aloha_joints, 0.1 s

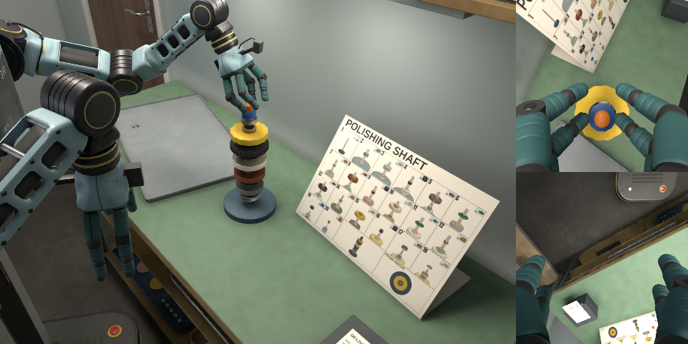R joints 49 82 -22 127 -77 115 135, 339 -333 353, 0 0 -100, 0 100 0, 112, tips 19 -66 131, 19 66 131, -19 66 131, -19 -66 131. L joints 63 11 -29 79 44 -100 84, 626 77 334, 38 -33 -86, -65 -76 0, 27, tips 19 21 131, 19 -22 131, -19 -22 131, -19 22 131. Torso joints 743. Base. Camera 453 -816 812, 16 78 -60, 98 -20 0
[1.092, 0.184, -0.500, 1.379, 0.769, -1.738, 1.474, 0.24, 0.019, 0.021, 0.131, 0.019, -0.022, 0.131, -0.019, -0.022, 0.131, -0.019, 0.022, 0.131, 0.862, 1.431, -0.384, 2.225, -1.338, 2.006, 2.360, 1.00, 0.019, -0.066, 0.131, 0.019, 0.066, 0.131, -0.019, 0.066, 0.131, -0.019, -0.066, 0.131, 0.743, 0.000, 0.000, 0.000]

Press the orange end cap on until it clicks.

[1.092, 0.184, -0.500, 1.377, 0.769, -1.737, 1.473, 0.15, 0.019, 0.016, 0.131, 0.019, -0.014, 0.131, -0.019, -0.014, 0.131, -0.019, 0.016, 0.131, 0.861, 1.432, -0.384, 2.225, -1.339, 2.005, 2.360, 1.00, 0.019, -0.066, 0.131, 0.019, 0.066, 0.131, -0.019, 0.066, 0.131, -0.019, -0.066, 0.131, 0.743, 0.000, 0.000, 0.000]
